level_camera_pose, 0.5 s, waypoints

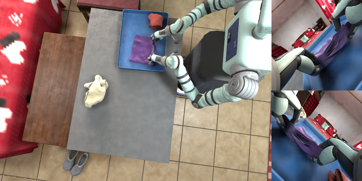R 125 1187 484, -24 97 -9, -97 -24 1, 1, tips 14 32 104, 18 46 105, 4 46 105. L 107 1188 353, -21 97 14, 94 24 -25, 1, tips 13 -34 103, 17 -47 104, 4 -47 104. Base. Camera 2034, 0 99 12, 100 0 0
R531797371476597491403476501001t500500500i500500500m500500500 L527797338479597514594524475001t500500500i500500500m500500500 B500500500

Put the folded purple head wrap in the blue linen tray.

R533801371480598492402480500000t501510496i499492497m499496498 L529802338483598514595520475000t500492497i499506498m500503498
